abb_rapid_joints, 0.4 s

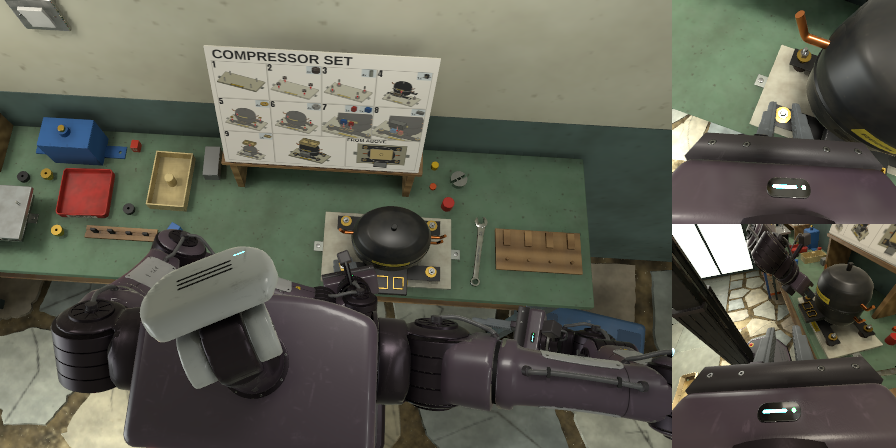R joints 21 110 -97 107 6 67 -157, 175 -368 190, 19 90 -40, 98 -21 0, 24. L joints 39 0 -111 88 22 -98 -80, 329 -104 57, 63 16 -76, 25 -97 0, 21. Torso joints 882. Base. Camera -10 -103 1339, 32 2 -95, 5 -100 0
T_ROB_R: MoveAbsJ [21.4,110.3,-97.2,107.3,6.0,66.6,-157.4], vmax, fine, tool0;
T_ROB_R: g_MoveTo 24.0;
T_ROB_L: MoveAbsJ [39.3,-0.4,-111.4,87.7,22.3,-97.6,-79.7], vmax, fine, tool0;
T_ROB_L: g_MoveTo 20.8;
Set_torso [881.9];
Set_base [0.0,0.0,0.0];

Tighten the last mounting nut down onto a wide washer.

T_ROB_R: MoveAbsJ [21.5,110.3,-97.2,107.3,6.1,66.7,-157.4], vmax, fine, tool0;
T_ROB_L: MoveAbsJ [39.3,-0.4,-111.3,87.7,22.2,-97.7,-79.8], vmax, fine, tool0;
T_ROB_L: g_MoveTo 0.0;
Set_base [0.0,-0.2,0.0];
